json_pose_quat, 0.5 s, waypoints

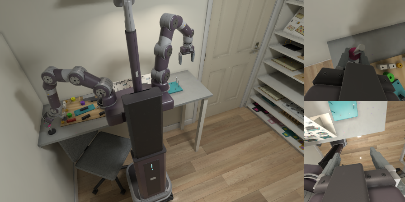R 230 -470 387, 0 0 -100, 0 -100 0, 94. L 270 660 100, 28 58 -77, 90 -44 0, 33. Base. Camera -912 182 1094, 73 -22 -65, -33 -94 -5
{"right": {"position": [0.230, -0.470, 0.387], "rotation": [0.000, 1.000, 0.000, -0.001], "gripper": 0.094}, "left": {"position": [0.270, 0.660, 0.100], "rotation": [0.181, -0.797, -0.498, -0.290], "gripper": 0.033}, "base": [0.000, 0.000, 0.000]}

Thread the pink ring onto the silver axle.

{"right": {"rotation": [0.000, 1.000, 0.000, 0.000]}, "left": {"position": [0.270, 0.660, 0.087], "gripper": 0.000}}
